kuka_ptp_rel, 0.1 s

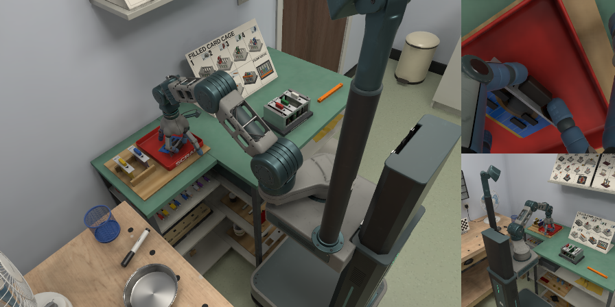R joints -60 59 47 74 0 59 -104, 624 157 878, 1 0 -100, -27 96 0, 37, tips 0 -28 158, 97 0 156, 0 28 157, -97 0 156. Torso joints 594. Base. Camera -245 646 1819, 52 -45 -72, -72 -69 -8

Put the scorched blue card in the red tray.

GRIP(49.7)
SET_thumb({thumb_x 0.0, thumb_y 1.5, thumb_z -0.1})
SET_index({index_x 5.0, index_y 0.0, index_z -3.0})
SET_middle({middle_x 0.0, middle_y -1.2, middle_z 0.1})
SET_ring({ring_x -2.0, ring_y 0.0, ring_z -1.0})
